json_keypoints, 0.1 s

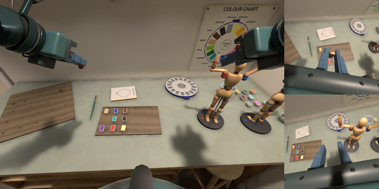R 427 -245 391, 70 6 -71, 9 -100 0, 31. L 452 181 380, 67 -24 -70, -34 -94 0, 16. Base. Head 0 41. Camera 114 -1 548, 75 0 -66, 0 -100 0
{"right": {"points": [343.0, -252.2, 476.1, 425.3, -219.6, 391.2, 429.6, -269.9, 391.1]}, "left": {"points": [371.6, 210.5, 464.2, 445.9, 164.7, 379.9, 457.9, 198.2, 379.9]}, "base": [0.0, 0.0, 0.000], "head": [-0.002, 0.720]}

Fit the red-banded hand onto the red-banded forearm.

{"right": {"points": [342.6, -251.3, 476.4, 424.9, -218.7, 391.5, 429.3, -269.1, 391.5]}, "left": {"points": [371.3, 211.3, 464.2, 448.1, 172.7, 379.9, 455.0, 191.7, 379.9]}, "base": [-2.0, -34.4, -0.006]}
